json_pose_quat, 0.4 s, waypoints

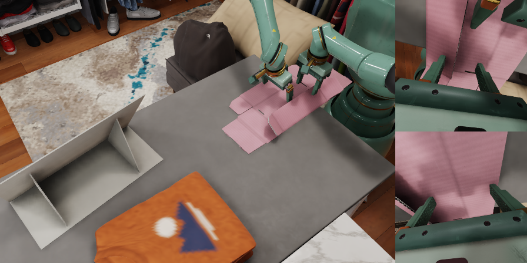R 453 -144 17, -31 -2 -95, 5 -100 0, 110. L 372 -81 40, 1 -1 -100, 5 -100 1, 61. Base. Camera 1216 447 925, -36 -51 -78, -82 57 0
{"right": {"position": [0.453, -0.144, 0.017], "rotation": [0.004, 0.987, 0.026, -0.156], "gripper": 0.110}, "left": {"position": [0.372, -0.081, 0.040], "rotation": [0.006, 1.000, 0.026, 0.006], "gripper": 0.061}, "base": [0.000, 0.000, 0.000]}

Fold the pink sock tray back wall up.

{"right": {"position": [0.453, -0.144, 0.014], "rotation": [0.003, 0.987, 0.025, -0.158]}, "left": {"position": [0.372, -0.083, 0.026], "rotation": [0.026, 0.999, 0.026, 0.003], "gripper": 0.060}}
